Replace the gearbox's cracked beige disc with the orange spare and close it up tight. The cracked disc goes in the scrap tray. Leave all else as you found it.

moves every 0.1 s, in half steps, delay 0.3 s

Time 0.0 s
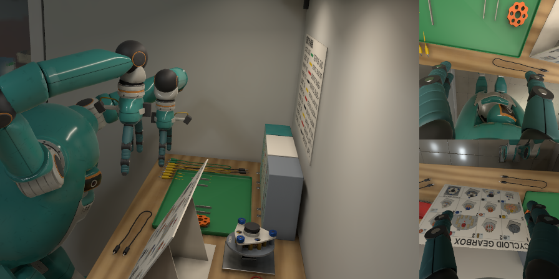C518 R460594499500600501499499600126t500425646i512574647m488574647e400556458 L472622586499600500502500400126t500575645i512426647m488426647e471578659

hold
R500494500e493490504 L500494500
R497480499e483470514 L498480501e506502494
R496464500501500497500e475448521 L497462499499500498500e507496493
R497450502e473434525 L497450499501500497500e502480492
R496440500e473428529 L497440499501500497500e495466492
R497448499499500498500e476434525 L500448500e492466495
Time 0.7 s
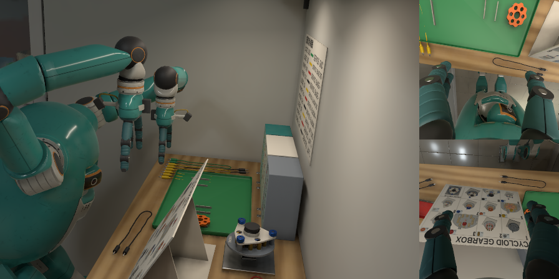C518 R459589499501600501499499600126t500425646i512574647m488574647e396550461 L471618586500600500501500400126t500575645i512426647m488426647e472577658

R498458501e480438520 L500458500e489466498
R498460501e481438519 L500460500e486464500
R500460500e482436521 L499460498e483462499
R500460500e486438519 L499462498e480464499
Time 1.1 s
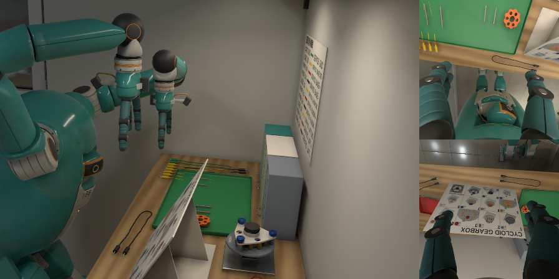C518 R458578499502600500499500600126t500425646i512574647m488574647e391535466 L471606586501600500502500400126t500575645i512426647m488426647e470570656

R503466501e493444512 L503468501e478468500
R507480500501500502500e501448509 L503480501e475474502
R509498499500500504500e509468506 L506500501499500503500e486496500
R507506500 L504508500
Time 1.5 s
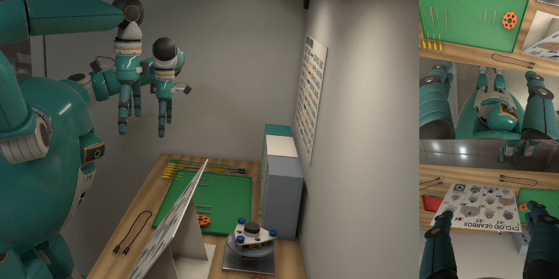C518 R458569499502600500499500600126t500425646i512574647m488574647e389521470 L471597586501600500501500400126t500575645i512426647m488426647e466561656

hold
L500494500500500500500
hold
Rt500502500i500498500m500498500
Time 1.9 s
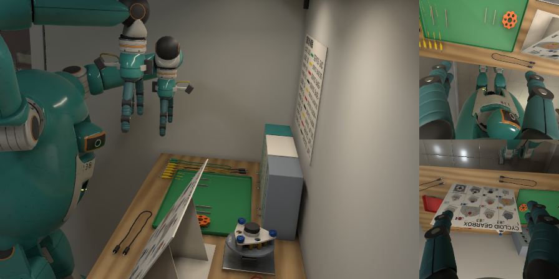C518 R460570499499600500499500600126t500425646i512574647m488574647e390517471 L472598586499600500501500400126t500575645i512426647m488426647e464562656

R500498500t500511500i500489500m500489500 L493498519e488484522
Rt500512500i500488500m500488500 L485498543e473466551
Rt500511500i500489500m500489500 L476498573e456462579
Rt500508499i500490499m500490499 L465498597e446482597
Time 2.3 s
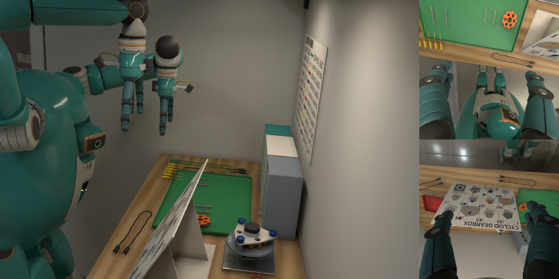C518 R460569499500600501499499600125t500428646i512570647m488570647e390517471 L471598587499600500501500400126t500575645i512426647m488426647e463560658

Rt500506500i500489500m500489500 L459496610e435496606
Rt500505500i500489500m500489500 L460500616
Rt500506500i500488500m500488500 L459500617
Rt500507500i500489500m500489500 L459498617
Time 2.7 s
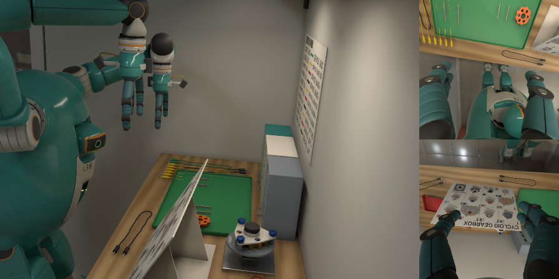C518 R460569499500600501499499600097t500441646i512556647m488556647e390517471 L464597606500600500501500400126t500575645i512426647m488426647e452556678

Rt500508500i500489500m500489500 L459500617
Rt500508500i500495500m500495500 L459500617
Rt500509500i500495500m500495500 L459500617
Rt500509500i500496500m500496500 L459500617
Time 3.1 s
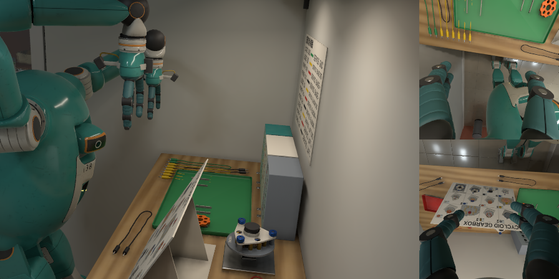C518 R460569499500600501499499600077t500448646i512543647m488543647e390518471 L455598632499600499501499400126t500575645i512426647m488426647e429557699

Rt500509500i500496500m500496500 L461498609
Rt500501500i500496500m500496500 L465498597
Rt500512498i500487498m500487498 L473500577
Rt500502500i500498500m500498500 L483500551
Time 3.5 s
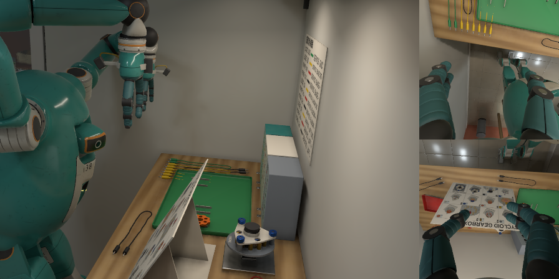C518 R460569499500600501499499600062t500459646i512538647m488538647e390518471 L446598657499600499501499400126t500575645i512426647m488426647e395555709

Rt500502500i500502500m500502500 L491498527
hold
Rt500499500
L500500500502500499500
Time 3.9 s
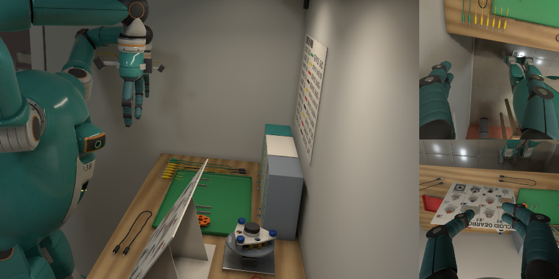C518 R460569499500600501499499600051t500464645i512532646m488532646e390518471 L441597669499600499501499400126t500575645i512426647m488426647e379552708

L500500500
hold
B502501507
B507503521
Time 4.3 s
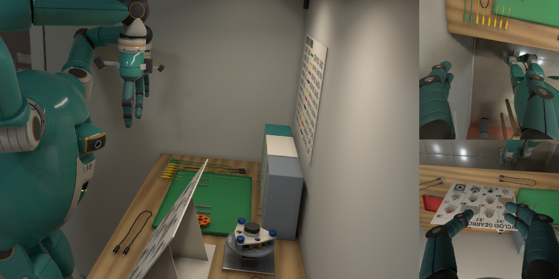C518 R460569499500600501499499600056t500463646i512536647m488536647e390518471 L441597669499600500501500400126t500575645i512426647m488426647e379552708

B513505538
B518508553
B521509562
B522510565
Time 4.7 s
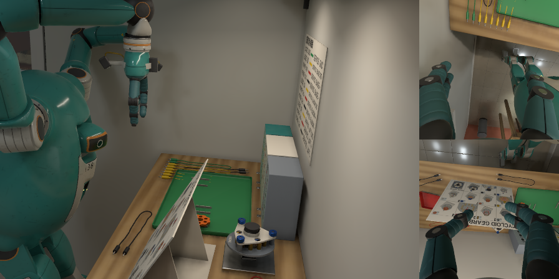C518 R466569505500600501493499600056t500463646i512536647m488536647e399518473 L438597673500600500507500400126t500575645i512426647m488426647e374552709

B521509563
B518508555
B514506543
B509504527
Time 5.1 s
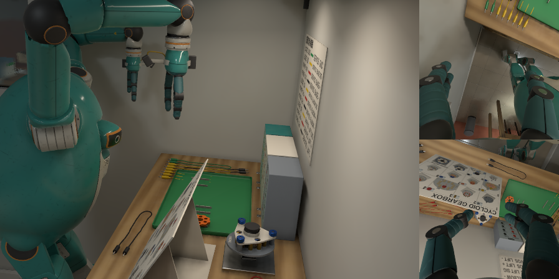C518 R488569528500600500475500597056t500463646i512536647m488536647e427518483 L427597688499600500526500404126t500575645i512426647m488426647e357552710

B503502511
hold
hold
hold
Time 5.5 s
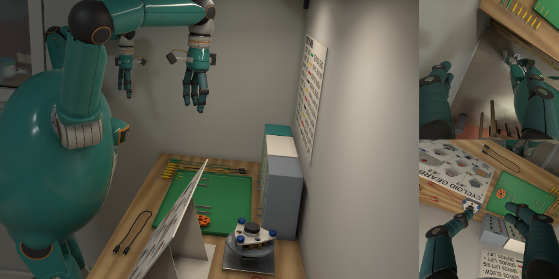C518 R496569540500600500466500594056t500463646i512536647m488536647e440518490 L421598694499600500535500406126t500575645i512426647m488426647e349552709

hold
hold
hold
hold
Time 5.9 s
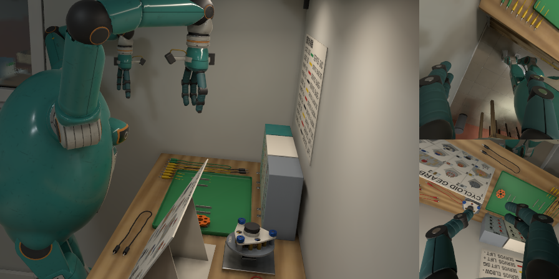C518 R495569539500600501466499594056t500463646i512536647m488536647e439518490 L421597693499600500535500406126t500575645i512426647m488426647e349552709

hold
R501500498
R503498495502502500500
R505496488504506499500
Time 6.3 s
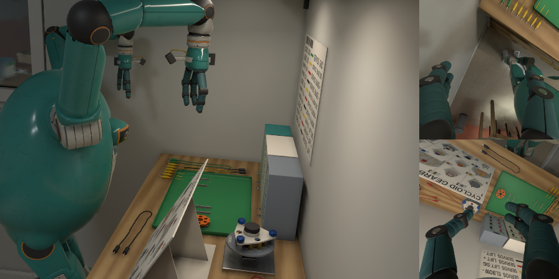C518 R495569539500600501466499594056t500463646i512536647m488536647e439518490 L421597693499600500535500406126t500575645i512426647m488426647e349552709

R506494482505508497500
R509492477505510497500
R512490471507512496500e490510482
R513490466509516496500e486512477
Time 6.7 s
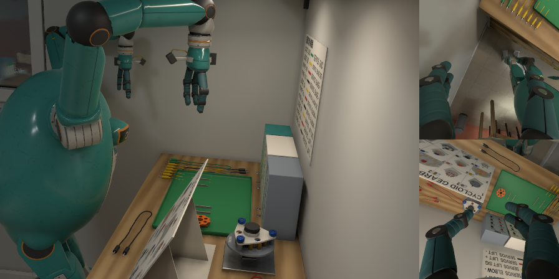C518 R496568537501600503469497595056t500463646i512536647m488536647e439519487 L421597693499600500535500406126t500575645i512426647m488426647e349552709

R514492462512516497500e489516470
R515494458512518497500e490520467
R516496453512520497500
R518498453514520499500
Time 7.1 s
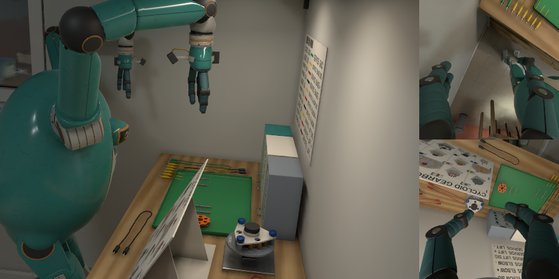C518 R499566530504599510480491598056t500463646i512536647m488536647e436522482 L421597694499600500535500406126t500575645i512426647m488426647e349552709

R519502450516520498500
R519508450516522500500e497538462
R520514452517522502500e503542460
R522520454517520504500e508544463
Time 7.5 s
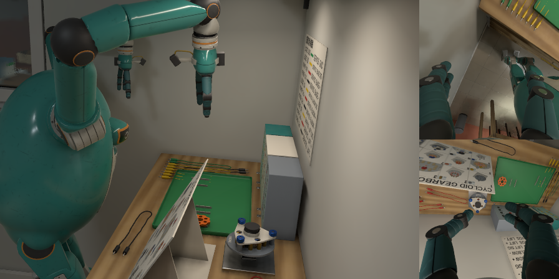C518 R503566520508598520495480598056t500463646i512536647m488536647e434528474 L421597693499600500535500406126t500575645i512426647m488426647e349552709

R523524460518518506500e513544466
R525532465516518508500e519546469
R528534471516518508500e522546472
R530540481515516511500e529548477
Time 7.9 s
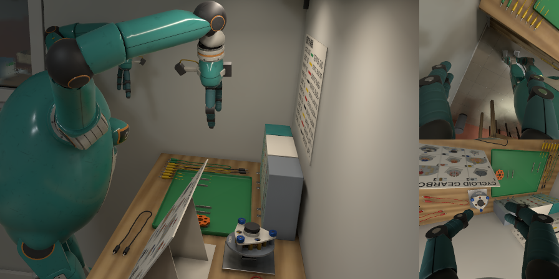C518 R508570510509594532510467594056t500463646i512536647m488536647e436538466 L421597693499600500535500406126t500575645i512426647m488426647e349552709

R530544489513512513500e535546484
R531544499511510514500e538542489
R532544507510510514500e542538494
R532542515505508513500e545532500
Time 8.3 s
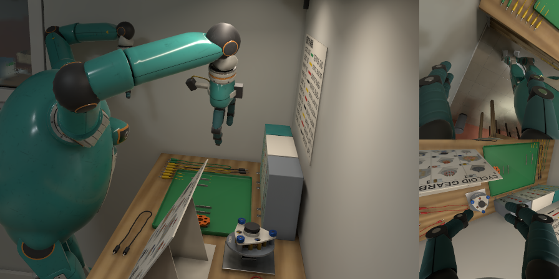C518 R514578506506590542524458587056t500463646i512536647m488536647e442548461 L421597693499600500535500406126t500575645i512426647m488426647e349552709

R531542519503506514500e548526505
R531536526501506514500e548518511
R530534530497504513500e549514517
R528532532493502512500e548510522
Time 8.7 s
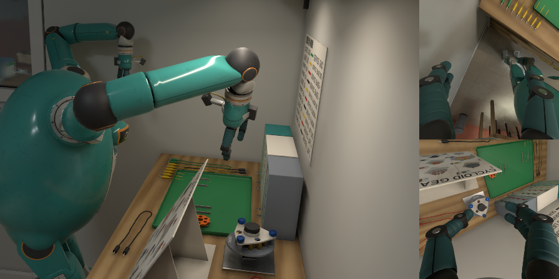C518 R521588509499588547534456583056t500463646i512536647m488536647e452555460 L421597693499600500535500406126t500575645i512426647m488426647e349552709

R526522533490502509500e545498526
R526516533489504507500e541490527
R523512529487504507500e538486530
R520508526485504506500e534480531
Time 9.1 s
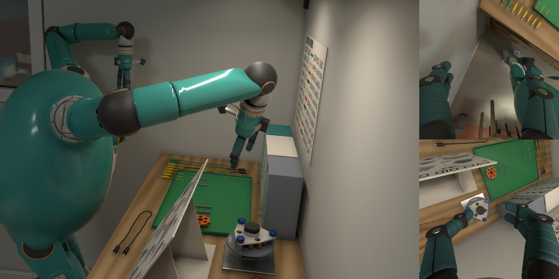C518 R527594516491590543540464584056t500463646i512536647m488536647e463557465 L421597693499600500535500406126t500575645i512426647m488426647e349552709

R520502522482504502500e528476530
R519496518482504500500e524472531
R517492512482506500500e518468531
R516488508481506498500e515470529
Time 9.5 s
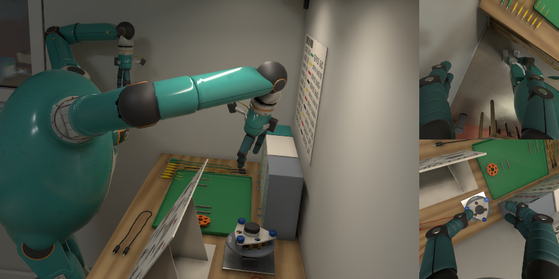C518 R532596521489594533543475587056t500463646i512536647m488536647e470553472 L421597693499600500535500406126t500575645i512426647m488426647e349552709

R515484505483506496500e510470526
R513484501483508496500e508470525
R512480499483508496500e504470524
R511478495485506495500e501470522
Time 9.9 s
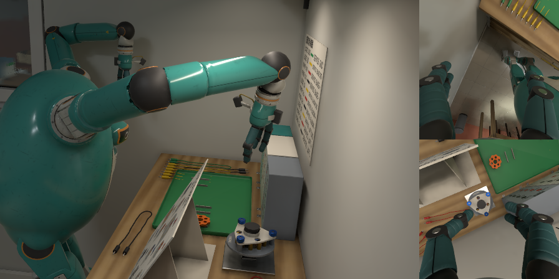C518 R535594523491598520547487587056t500463646i512536647m488536647e474546478 L421597693499600500535500406126t500575645i512426647m488426647e350552709

R511480493486506495500e498474519
R509478494488508495500e495478514
R507482494488506495500e497480513
R504482493490506494500e495478512
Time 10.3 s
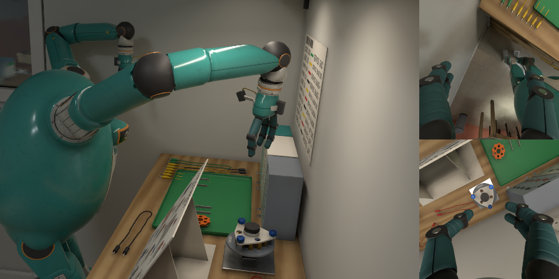C518 R538589522495600508551495586056t500463646i512536647m488536647e474540483 L421597693499600500535500406126t500575645i512426647m488426647e350552709

R503486493493504496500
R503492495495502497500
R501494498498502499500
hold
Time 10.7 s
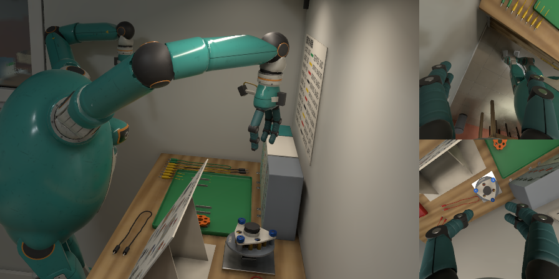C518 R539585520499600501555499584056t500463646i512536647m488536647e473536485 L421597693499600500535500406126t500575645i512426647m488426647e350552709

hold
hold
R500522498
R499548496e505522485
R499576494e509540475
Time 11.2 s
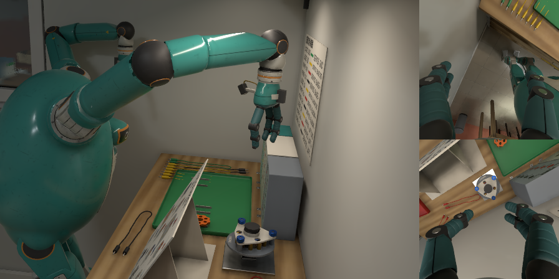C518 R539585520500600500556500583056t500463646i512536647m488536647e473535485 L421597693499600500535500406126t500575645i512426647m488426647e349552709

R499592496500500500500e509540477
R500604498
R500608500
R500614498
